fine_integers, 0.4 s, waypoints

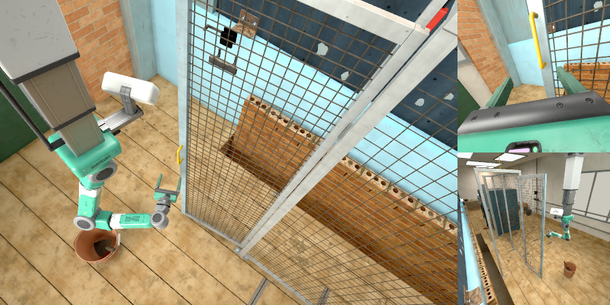R 250 -140 1024, 79 61 2, 61 -80 0, 90. Base. Camera -101 -653 2349, 45 27 -85, 69 -71 14
24961,-13960,102447,-18219,-6125,-18638,8989,0,0,0

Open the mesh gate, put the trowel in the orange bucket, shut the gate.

24906,-13991,102424,-18212,-6112,-18642,8939,2440,347,-481
